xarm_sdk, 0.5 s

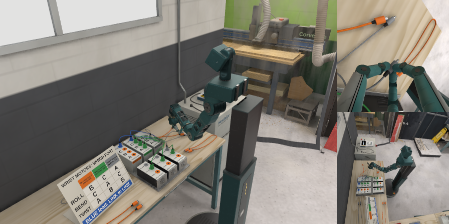R 484 -207 127, -29 -27 -92, -96 2 29, 10, tips 0 -16 152, 7 4 149, -13 8 152. Base. Camera -559 1183 1252, 56 -67 -48, -78 -63 -2
arm.set_servo_cartesian([484.1, -207.2, 127.1, 162.3, -15.4, -86.5])
arm.set_gripper_position(55)
arm.move_thumb(0.0, -16.0, 151.9)
arm.move_index(6.8, 3.9, 149.2)
arm.move_middle(-13.3, 7.7, 151.8)
base.move(0.0, 0.0, 0.0)

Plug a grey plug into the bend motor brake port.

arm.set_servo_cartesian([494.6, -154.8, 161.8, 166.8, -4.7, -81.5])
arm.set_gripper_position(0)
arm.move_thumb(0.0, -11.3, 149.9)
arm.move_index(6.7, 3.4, 149.1)
arm.move_middle(-7.3, 4.7, 148.8)
base.move(-0.1, 0.0, 0.0)
